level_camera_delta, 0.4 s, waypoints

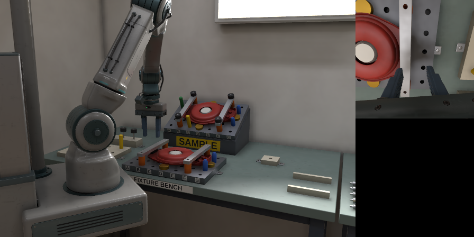R -101 346 1304, 0 100 0, -95 0 31, 42. Base. Camera 455, 0 22 98, 100 0 0

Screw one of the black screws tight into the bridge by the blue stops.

R454492599500449500500 B500500500
